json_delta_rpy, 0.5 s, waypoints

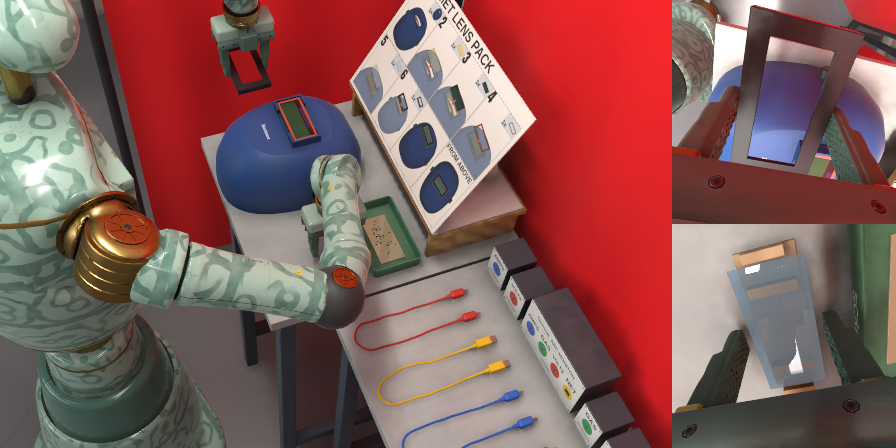R 455 -182 906, -1 0 -100, 96 -26 -1, 59. L 493 172 1074, 1 0 -100, 97 -26 1, 66. Base. Camera -110 -893 2249, 36 45 -81, 81 -58 4

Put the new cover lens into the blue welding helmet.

{"right": {"position": {"x": 0.0, "y": 0.1, "z": -1.4}, "rotation": {"roll": 0.0, "pitch": -0.1, "yaw": 0.0}, "grip": 0.50}, "left": {"position": {"x": -0.1, "y": 0.2, "z": 0.1}, "grip": 0.51}}
